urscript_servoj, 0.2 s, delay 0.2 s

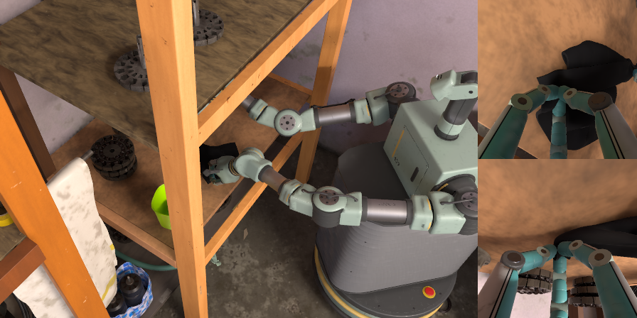R joints 70 7 49 53 120 103 45, 708 -471 617, 48 -4 -88, 45 87 21, 4, tips 0 -10 146, 11 3 146, -6 7 148. L joints 83 -13 -93 45 -115 53 -3, 658 -228 608, 40 -48 -78, 50 -60 63, 1, tips 0 8 146, 5 -1 147, -12 -4 148. Torso joints 43. Camera 817 760 1920, -15 -61 -77, -98 21 3
servoj([1.2219, 0.1278, 0.8533, 0.9172, 2.1001, 1.8046, 0.7840]) # right
rq_move(248) # right
set_thumb([0.000, -0.010, 0.146]) # right
set_index([0.011, 0.003, 0.146]) # right
set_middle([-0.006, 0.007, 0.148]) # right
servoj([1.4560, -0.2261, -1.6249, 0.7804, -2.0048, 0.9300, -0.0474]) # left
rq_move(253) # left
set_thumb([0.000, 0.008, 0.146]) # left
set_index([0.005, -0.001, 0.147]) # left
set_middle([-0.012, -0.004, 0.148]) # left
set_torso([0.043])

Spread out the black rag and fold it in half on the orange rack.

rq_move(213) # right
set_thumb([0.000, 0.013, 0.132]) # right
set_index([-0.018, -0.010, 0.125]) # right
set_middle([0.022, -0.013, 0.123]) # right
servoj([1.4946, -0.2112, -1.6230, 0.8244, -2.0051, 0.9603, -0.0246]) # left
rq_move(209) # left
set_thumb([0.000, -0.013, 0.133]) # left
set_index([-0.023, 0.013, 0.123]) # left
set_middle([0.020, 0.011, 0.124]) # left
